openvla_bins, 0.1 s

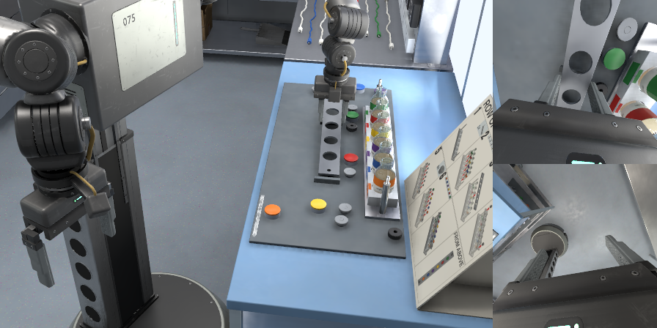R -239 124 857, 0 82 58, -54 49 -69, 110. L 241 -132 1697, 1 78 62, 99 8 -12, 52. Base. Camera 915, 0 -82 -58

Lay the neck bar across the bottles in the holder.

128 128 128 128 128 128 255 129 121 122 128 128 128 98 128 128 128
